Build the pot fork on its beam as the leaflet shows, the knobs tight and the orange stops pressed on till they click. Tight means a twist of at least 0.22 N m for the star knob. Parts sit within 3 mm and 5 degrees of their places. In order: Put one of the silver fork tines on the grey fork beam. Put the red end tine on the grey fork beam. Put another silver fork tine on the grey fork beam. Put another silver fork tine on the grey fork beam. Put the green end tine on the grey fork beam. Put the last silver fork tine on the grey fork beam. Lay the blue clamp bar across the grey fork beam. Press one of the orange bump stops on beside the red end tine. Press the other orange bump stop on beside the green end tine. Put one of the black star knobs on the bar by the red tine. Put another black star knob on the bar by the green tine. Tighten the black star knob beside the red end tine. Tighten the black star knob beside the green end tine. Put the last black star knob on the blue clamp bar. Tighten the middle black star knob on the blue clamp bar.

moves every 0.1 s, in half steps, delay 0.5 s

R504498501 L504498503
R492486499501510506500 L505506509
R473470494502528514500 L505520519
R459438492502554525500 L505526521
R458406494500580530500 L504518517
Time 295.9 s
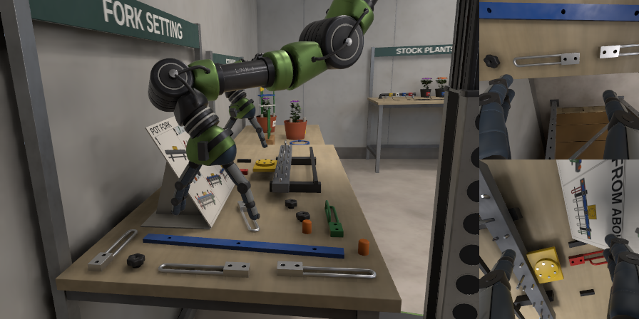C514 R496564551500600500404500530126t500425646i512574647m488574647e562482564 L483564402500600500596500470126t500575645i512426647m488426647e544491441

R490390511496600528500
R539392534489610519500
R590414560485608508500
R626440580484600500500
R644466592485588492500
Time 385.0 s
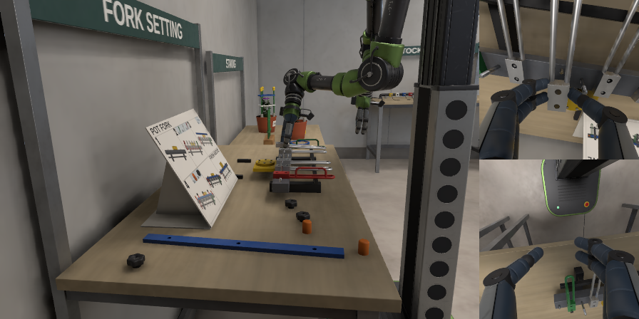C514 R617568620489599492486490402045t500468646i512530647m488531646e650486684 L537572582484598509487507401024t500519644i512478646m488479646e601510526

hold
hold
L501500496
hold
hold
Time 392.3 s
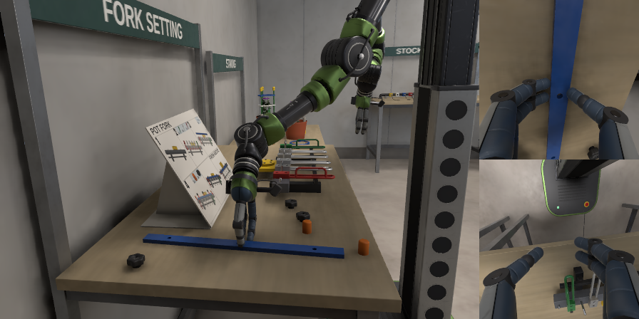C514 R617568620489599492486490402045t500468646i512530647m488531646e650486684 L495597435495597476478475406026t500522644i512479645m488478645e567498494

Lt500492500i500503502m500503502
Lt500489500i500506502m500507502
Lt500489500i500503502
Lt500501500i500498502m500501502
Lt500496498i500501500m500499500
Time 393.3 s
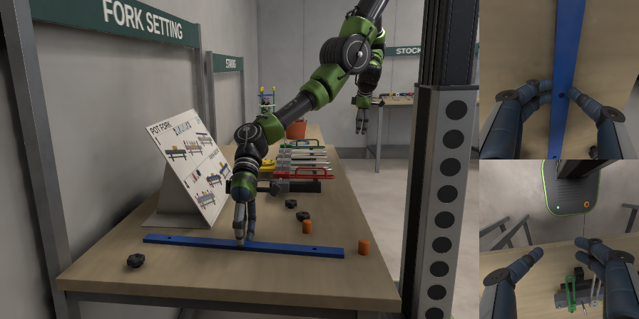C514 R617568620488599492486490402045t500468646i512530647m488531646e650486684 L495597436494597476478476406021t500521645i512483646m488484646e565497494

L504498497
L503484495500500500500
L503464495498498500500
L501438496
L504410499496498503500
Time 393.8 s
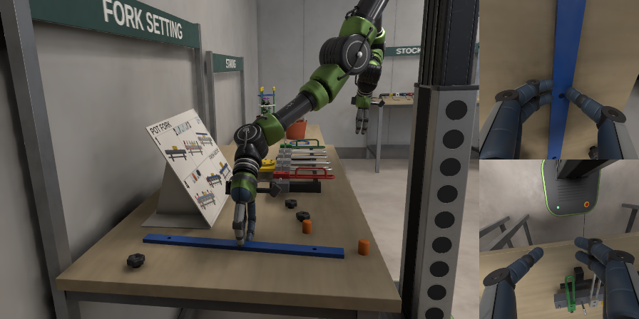C514 R617568620489599492486490402045t500468646i512530647m488531646e650486684 L495597436494597476478475406016t500518643i512484645m488485645e565497494

L508390501
L520382499
L534384497
L558400495502500498500
L578418496503500495500
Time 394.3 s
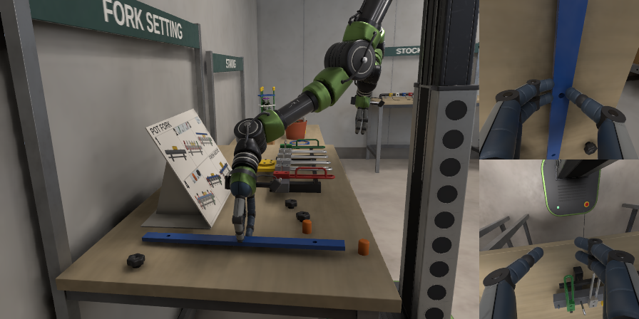C514 R616568619489599492486490401045t500468646i512530647m488531646e650486684 L495592435495597475479475406016t500518644i512485645m488485645e570500496

L596440508505502493500
L607458522507504491500
L606476543508510489500
L600488558508514489500
L588496576508520489500
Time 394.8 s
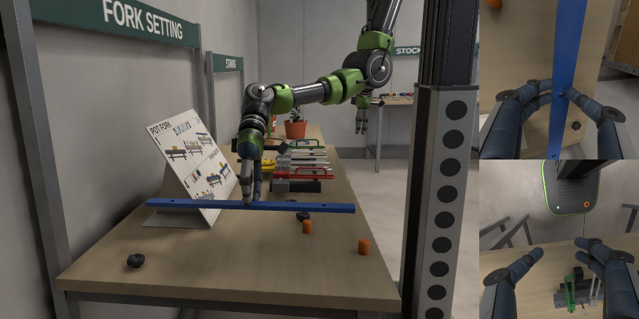C514 R617568620489599492486490402045t500468646i512530647m488531646e650486684 L501570434494597475479474406016t500518644i512485645m488485645e583506501

L576498588508524489500
L560500600509530491500
L544500607509534493500
L531500613509538495500
L520500616508540497500
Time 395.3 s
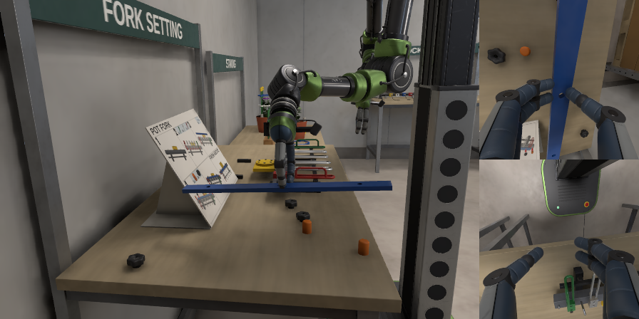C514 R617568620489599492486490402045t500468646i512530647m488531646e650486684 L521564441499598480473480406016t500518644i512485645m488485645e600510509

L510500620506542499500
L504500621506542499500
L498500620506544501500
L496498620506544501500
L492498619505544503500
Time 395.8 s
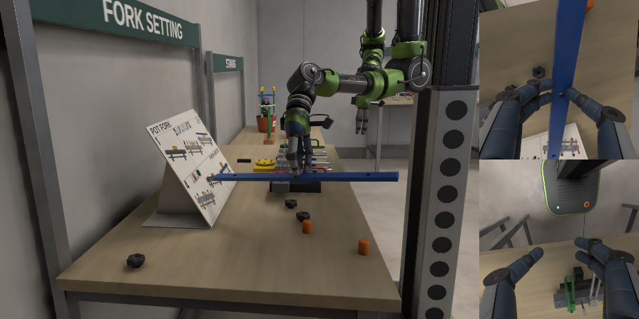C514 R617568620489599492486490402045t500468646i512530647m488531646e650486684 L531564462501599485452487413016t500518644i512485645m488485645e617511517

L490498619505544505500
L488500619505544505500
L488500619503544506500
L488500621503542506500
L488500621503542508500
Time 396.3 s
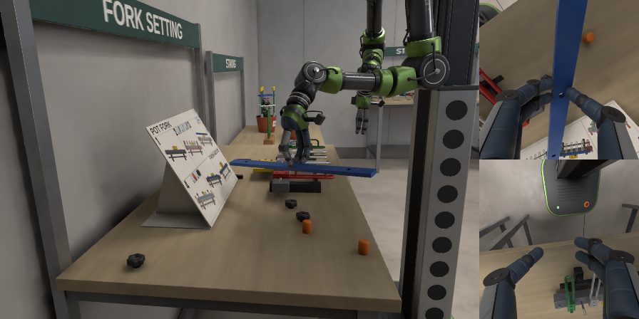C514 R617568620489599492486490402045t500468646i512530647m488531646e650486684 L531565486498599488428490431016t500518644i512485645m488485645e629509518

L488498619503540508500
L488498619503540510500
L490498621503538510500
L490500621503538510500
L494500620503536508500
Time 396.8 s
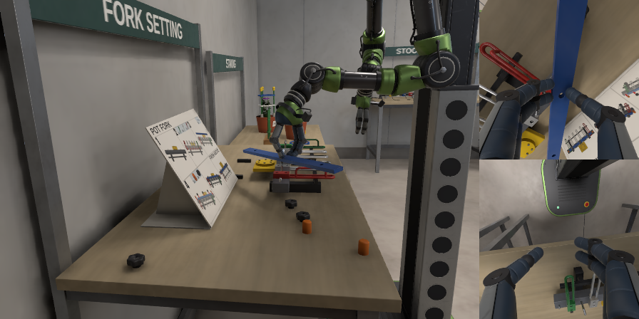C514 R617568620489599492486490402045t500468646i512530647m488531646e650486684 L528565510491599491411488455016t500518644i512485645m488485645e634508512

L498502620503536508500
L502504621503536508500
L506504622503536508500
L512504618503534508500
L515500613503532508500
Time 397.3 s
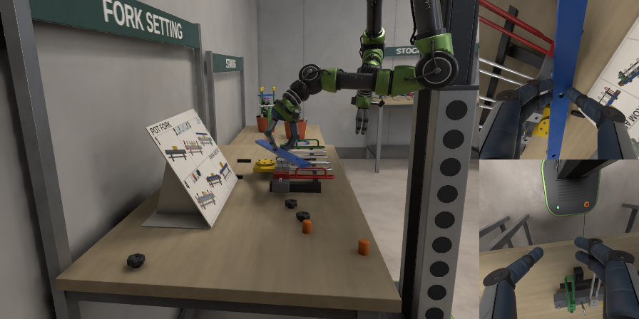C514 R617568620489599492486490402045t500468646i512530647m488531646e650486684 L526565534484598495403483481016t500518644i512485645m488485645e632508506

L516504593503526506500
L514508569503518504500
L510508539502510502500
hold
hold
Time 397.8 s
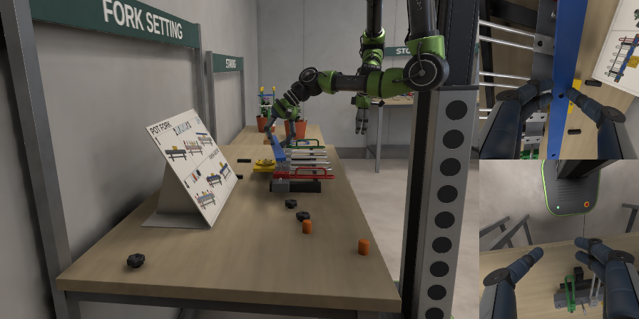C514 R617568620489599492486490402045t500468646i512530647m488531646e650486684 L527566558478598500403478505016t500518644i512485645m488485645e625509504

hold
hold
L510500499502500502500
L520502497505500503500
L532508497505500507500
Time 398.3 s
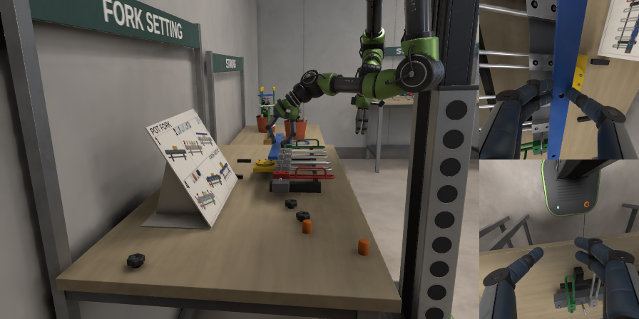C514 R617568620489599492486490402045t500468646i512530647m488531646e650486684 L529567569476597503404476514016t500518644i512485645m488485645e621510505

L538512496507500509500
L532518497
L524522496
L514524498502500502500
L508526499
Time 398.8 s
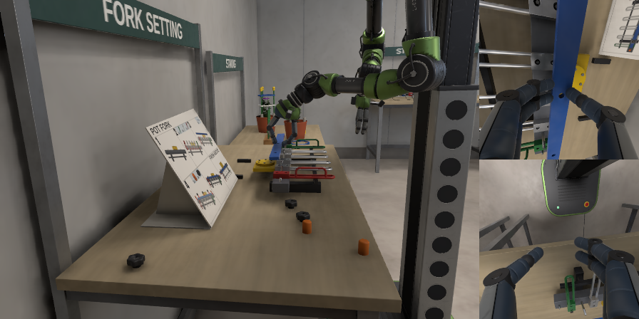C514 R617568620489599492486490402045t500468646i512530647m488531646e650486684 L530568569475597505404475514016t500518644i512485645m488485645e621510504

L504526499
L502526498
L502524498
L502520498
L502512498
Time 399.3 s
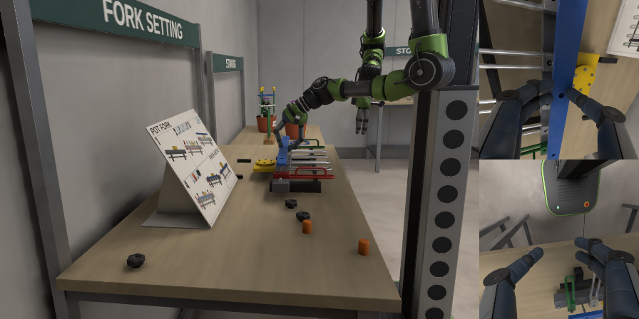C514 R617568620489599492486490402045t500468646i512530647m488531646e650486684 L535572569472596507405471513016t500518644i512485645m488485645e624509500

L502506500
hold
hold
hold
Lt500488496i500507498m500507498
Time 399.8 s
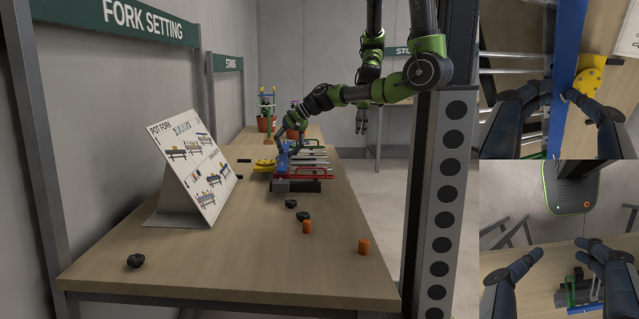C514 R617568620489599492486490402045t500468646i512530647m488531646e650486684 L535578569472596507405471513016t500518644i512485645m488485645e624509500

Lt500499500i500501500m500500501
Lt500502500i500499500m500498500
L500502498t500503500i500497500m500497500
L500502498t500504500i500496500m500496500
hold
Lt500503500
Lt500502500
Lt500502500
hold
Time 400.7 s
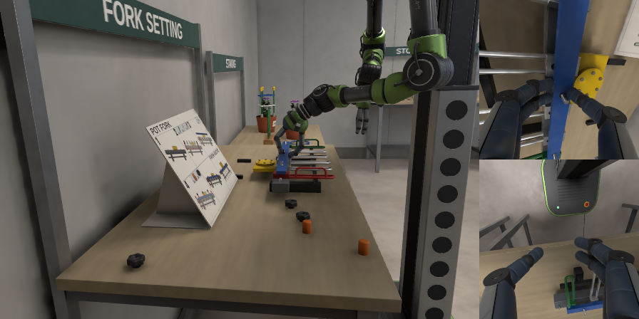C514 R617568620489599492486490402045t500468646i512530647m488531646e650486684 L535578569472596508405471513020t500520644i512484645m488483645e624509500

L499484494500498500500t500501500
L498456488502494502500t500499500
L500436458502484498500i500497500m500498500
L509432410497468490500t500500501i500496501m500496501
L516446364493454481500t500502501i500495501m500496501
L523468333490442473500m500496501
L525486318489434469500i500498501
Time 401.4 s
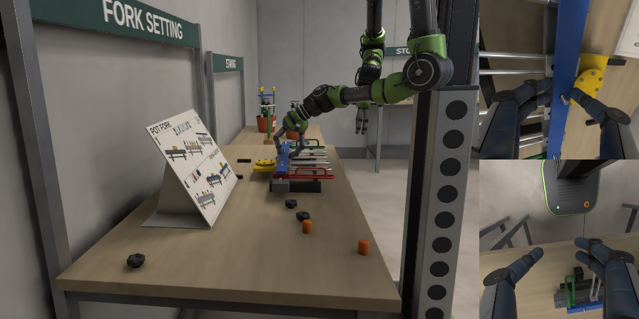C514 R617568620489599492486490402045t500468646i512530647m488531646e650486684 L535578569472596507405471513027t500524644i512481645m488481645e624509500

L524498314491426467500
L524502312495418468500i500499501
L522502311499410470500
L522500309502404473500
L526500308506400475500
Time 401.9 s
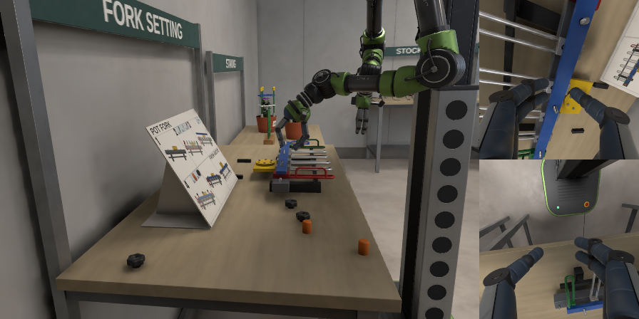C514 R617568620489599492486490402045t500468646i512530647m488531646e650486684 L537567551478598500403478493031t500525645i512477646m488477646e632507497

L529500307507400481500
L536500308508402485500
L540500308509404491500
L542500308508408497500
L540500308504414501500
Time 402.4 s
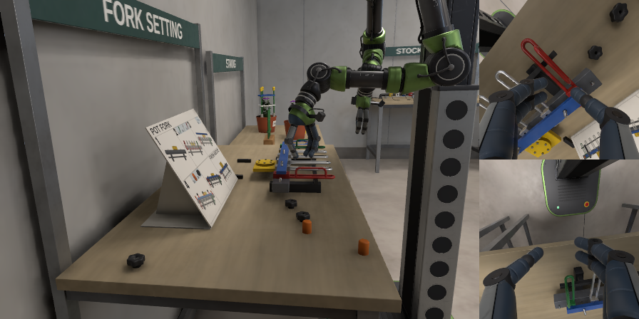C514 R617568620488599492486490402045t500468646i512530647m488531646e650486684 L542567514502600494419498441033t500525645i512475647m488476646e639507508

L540500308501420506500
L540502308499428508500
L540508308498436510500
L539526316498444510500
L537554333498454512500
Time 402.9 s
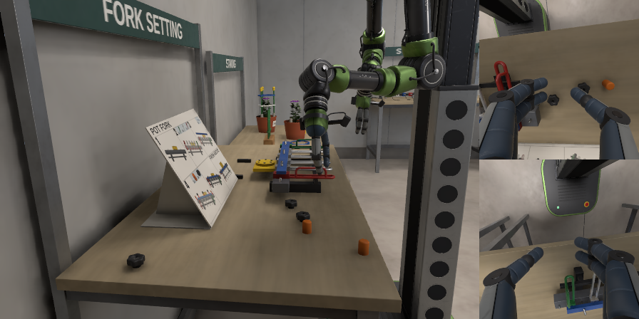C514 R617568620489599492486490402045t500468646i512530647m488531646e650486684 L549567476512599508474511404033t500525645i512475647m488476646e626509521

L531576370501464510500
L524588419503478508500
L514576461505488503500
L508550489502494502500
hold
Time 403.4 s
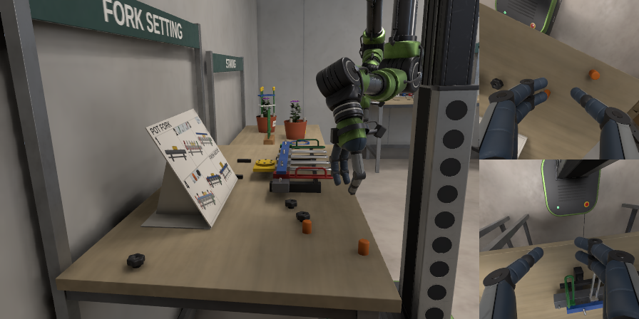C514 R617568620489599492486490402045t500468646i512530647m488531646e650486684 L556568439501599514521513403033t500525645i512475647m488476646e609511513

L502506500
hold
hold
L502512502t500502501i500499500m500498501
L503526504
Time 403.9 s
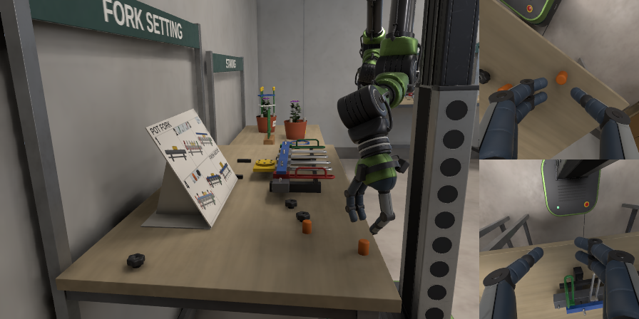C514 R617568619489599492486490402045t500468646i512530647m488531646e650486684 L560583422494598516536518408033t500525645i512475647m488476646e603510501

L503544504t500501500m500499500
L503552504
L500552502
L500542502
L500526500
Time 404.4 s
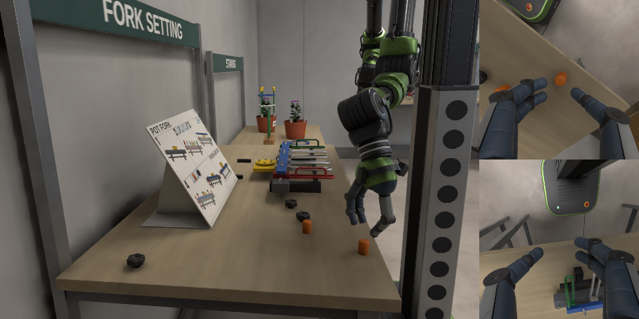C514 R617568620489599492486490402045t500468646i512530647m488531646e650486684 L560584422493599516537517409034t500526645i512475647m488475646e603510501

hold
hold
hold
hold
hold
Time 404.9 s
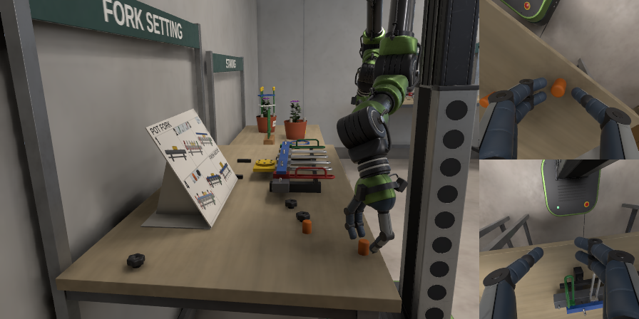C514 R617568620489599492486490402045t500468646i512530647m488531646e650486684 L560593423494598516537517409035t500527645i512474647m488474646e601509500

hold
L500498502
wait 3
Lt500496500i500505500m500504500
Lt500488500i500512500m500512500
Li500512500
Lt500489500i500512500m500512500
Lt500494498i500506498m500505498
Lt500486493i500511495m500511495
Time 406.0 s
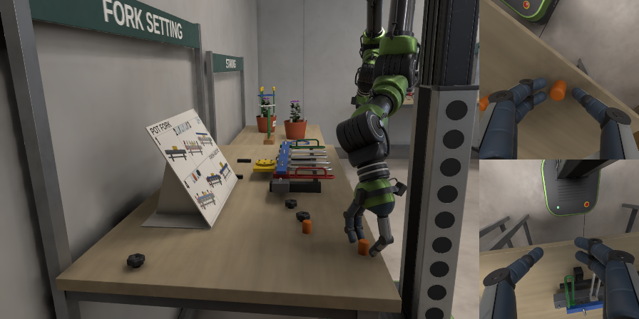C514 R617568620489599492486490402045t500468646i512530647m488531646e650486684 L560595423493599516537517409035t500527645i512474647m488474646e601509499

L502496500t500478488i500517492m500517492
L500474500t500484492i500512495m500513495
L492448503t500486494
L467418511
L438398519
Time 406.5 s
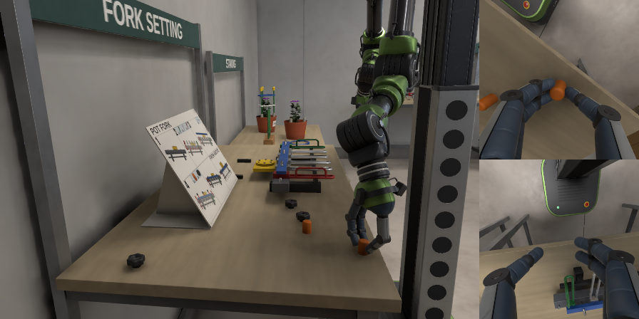C514 R617568620489599492486490402045t500468646i512530647m488531646e650486684 L560595423493599516537517409013t500516646i512486647m488485647e601509499

L409392528t500485493i500512495m500514494
L392394533t500483492i500514494m500516494
L382398536t500480490i500516493m500517492
L378398537i500517492m500518492
L378400537t500479489m500519492
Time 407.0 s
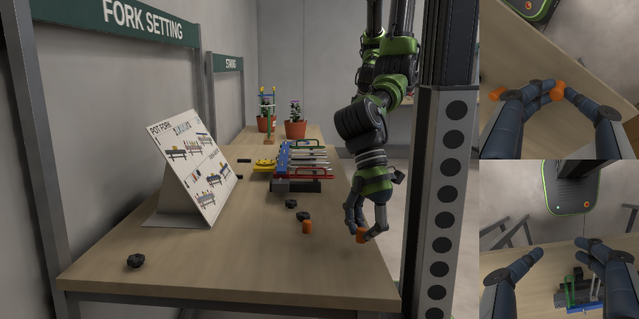C514 R617568619489599492486490402045t500468646i512530647m488531646e650486684 L558586424493599515537517409011t500514644i512487646m488485646e602510501

L378400537
L380402536
L384406536t500482492i500515494m500517493
L403420529t500486495i500511496m500513495
L425438524
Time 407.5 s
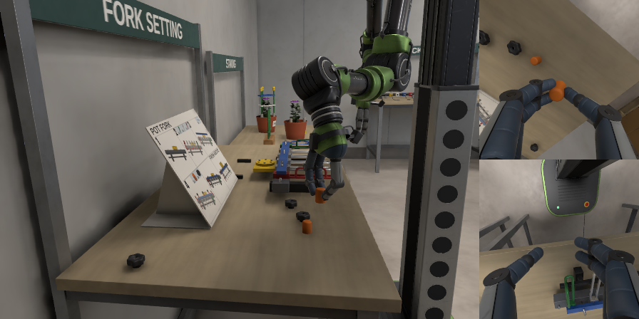C514 R617568620489599492486490402045t500468646i512530647m488531646e650486684 L536565430494599515537516408010t500514644i512487646m488486646e596508499

L456462515t500486494
L479480507
hold
hold
hold
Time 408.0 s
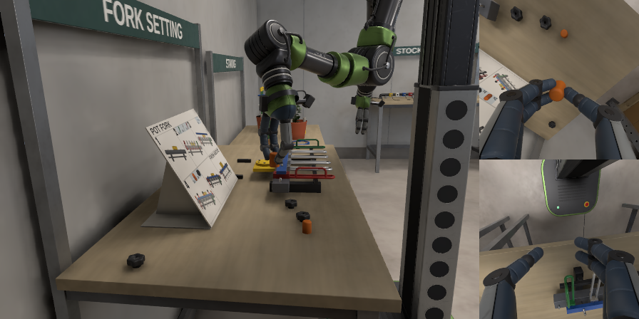C514 R617568620489599492486490402045t500468646i512530647m488531646e650486684 L513547437494599515537517408011t500514644i512487646m488486646e581504493

hold
B501502500
B503509500
B507519500
B512529500
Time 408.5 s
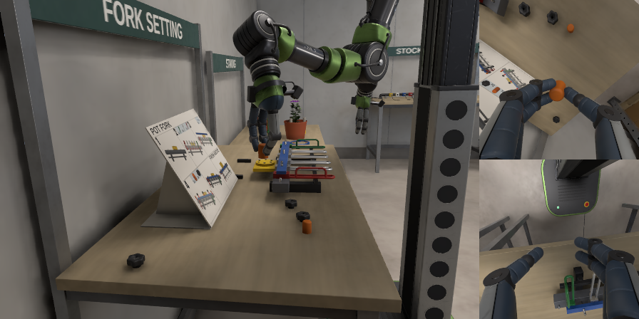C514 R617568620489599492486490402045t500468646i512530647m488531646e650486684 L508544438494599516537517409011t500514644i512487646m488486646e576502492

B515538500
B518546500
B521553499
B524559499
B525563499
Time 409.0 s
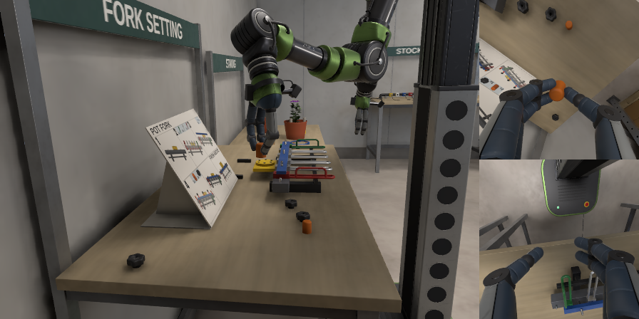C514 R615568616488599491486490402045t500468646i512530647m488531646e648486680 L506543435493599515537517408011t500514644i512487646m488486646e575502489

B525565500
B525565500
B525564500
B524562499
B523558500
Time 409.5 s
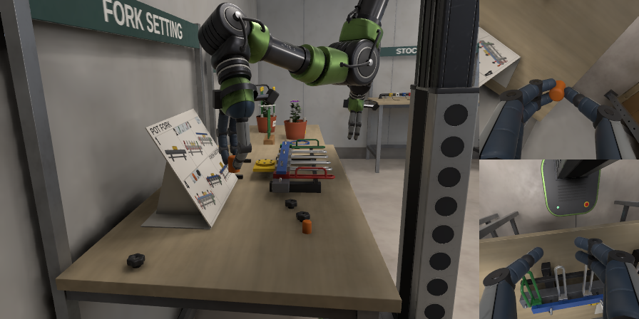C514 R600568590489599492486490402045t500468646i512530647m488531646e635486657 L491544409493599516536517408011t500514644i512487646m488486646e561501466

B520552500
B518544500
B514536499
B511527500
B507517500
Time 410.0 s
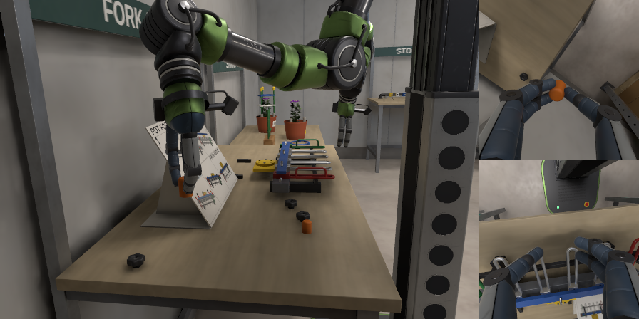C514 R582568559489599492485490402045t500468646i512530647m488531646e617486626 L473544378494599516536517408011t500514644i512487646m488486646e543502435

hold
hold
hold
hold
hold
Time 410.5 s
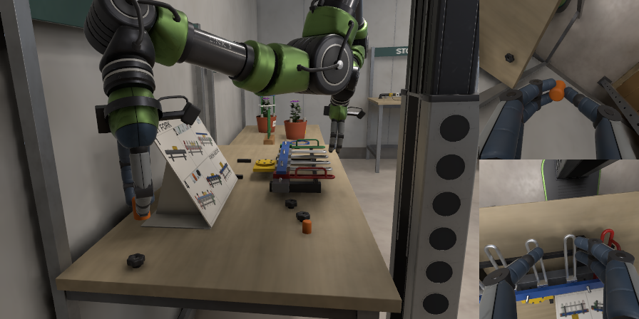C514 R571568541489599492485490402045t500468646i512530647m488531646e605485606 L462544360494599516536517408011t500514644i512487646m488486646e532502415

hold
hold
hold
hold
hold
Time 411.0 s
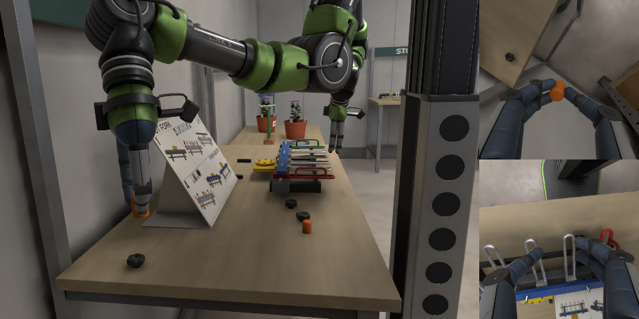C514 R571568541488599492485490402045t500468646i512530647m488531646e604486605 L462543360493599516536517408011t500514644i512487646m488486646e530502413

hold
hold
hold
R492494477496492501500t500504500i500496500m500496500 L480498503
R480488450492484499500t500505500m500495500 L457498509
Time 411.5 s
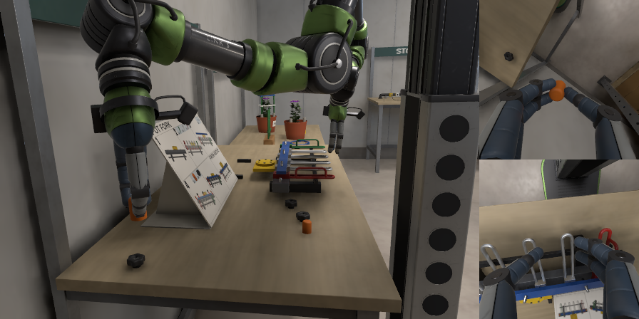C514 R571568540489599492485490402045t500468646i512530647m488531646e604486604 L462544359494599516536517408011t500514644i512487646m488486646e530502413

R462482413486470500500t500501500i500499500m500499500 L427498513
R447480383484458500500t500506498i500495499m500496499 L407498516
R436482360486448498500t500501500i500499500m500499500 L409498516
R432488349490444498500t500505499i500496499m500496499 L423498514t500484493i500512495m500515494
R429494343493446497500t500508498i500493498m500493499 L453498509t500482491i500514494m500516493
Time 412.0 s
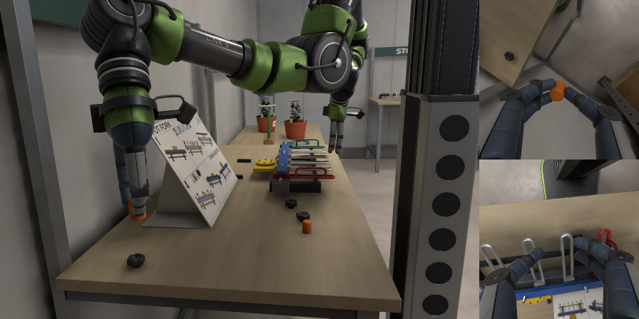C514 R570568539489599491487489401042t500470646i512529647m488530646e604486604 L460544360494599516536517408011t500514644i512487646m488486646e530501413

R431498343496448499500t500499500i500501500m500500501 Lt500486494i500511496m500514495
R433498340498454498500t500497501
R435498342500458498500
R435498340502462498500i500502501m500502500 Lm500514494
R435498340502466498500
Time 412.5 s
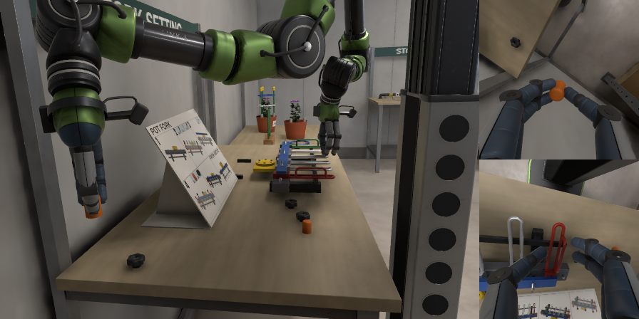C514 R559565514495598479517480404033t500475645i512525646m488525646e601497589 L444544363494599516536517408011t500514644i512487646m488486646e518495410

R437506340504472497500
R439518345504476497500
R449550368506480497500
R462580399508486497500
R478594439508492499500
